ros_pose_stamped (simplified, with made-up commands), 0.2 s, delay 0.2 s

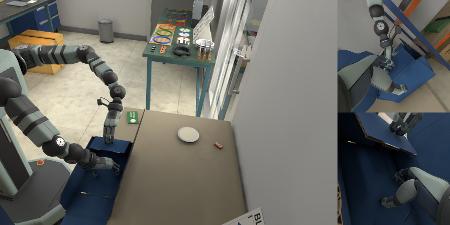R 629 -153 834, 1 0 -100, 81 58 1, 60, tips 13 3 104, 18 75 105, 3 76 105, -11 76 102. L 594 -23 910, 5 -28 -96, -14 95 -28, 61, tips 12 -3 105, 18 -75 105, 3 -78 105, -11 -75 102. Base. Camera 928 -666 1628, -10 77 -62, 98 20 9
right_pose: {position: {x: 0.6293, y: -0.1528, z: 0.8343}, orientation: {x: 0.458, y: 0.889, z: 0.005, w: 0.004}}
right_gripper: {position: 0.0604}
right_thumb: {thumb_x: 0.0128, thumb_y: 0.0028, thumb_z: 0.1039}
right_index: {index_x: 0.0176, index_y: 0.0754, index_z: 0.1051}
right_middle: {middle_x: 0.0034, middle_y: 0.0763, middle_z: 0.1049}
right_ring: {ring_x: -0.0108, ring_y: 0.0760, ring_z: 0.1024}
left_pose: {position: {x: 0.5936, y: -0.0230, z: 0.9100}, orientation: {x: -0.073, y: 0.987, z: -0.142, w: 0.015}}
left_gripper: {position: 0.0606}
left_thumb: {thumb_x: 0.0122, thumb_y: -0.0035, thumb_z: 0.1046}
left_index: {index_x: 0.0177, index_y: -0.0750, index_z: 0.1052}
left_middle: {middle_x: 0.0033, middle_y: -0.0783, middle_z: 0.1052}
left_ring: {ring_x: -0.0107, ring_y: -0.0752, ring_z: 0.1024}
base: {forward: 0.0000, left: 0.0000, turn_left: 0.000}

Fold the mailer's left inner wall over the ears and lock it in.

right_pose: {position: {x: 0.6274, y: -0.1533, z: 0.8270}, orientation: {x: 0.459, y: 0.888, z: 0.001, w: -0.002}}
right_gripper: {position: 0.0631}
right_thumb: {thumb_x: 0.0136, thumb_y: 0.0021, thumb_z: 0.1041}
right_index: {index_x: 0.0175, index_y: 0.0749, index_z: 0.1049}
right_middle: {middle_x: 0.0031, middle_y: 0.0793, middle_z: 0.1055}
right_ring: {ring_x: -0.0107, ring_y: 0.0759, ring_z: 0.1024}
left_pose: {position: {x: 0.5932, y: -0.0048, z: 0.9025}, orientation: {x: -0.064, y: 0.990, z: -0.123, w: 0.008}}
left_gripper: {position: 0.0447}
left_thumb: {thumb_x: 0.0122, thumb_y: -0.0045, thumb_z: 0.1046}
left_index: {index_x: 0.0179, index_y: -0.0750, index_z: 0.1051}
left_middle: {middle_x: 0.0032, middle_y: -0.0689, middle_z: 0.1051}
left_ring: {ring_x: -0.0108, ring_y: -0.0750, ring_z: 0.1024}
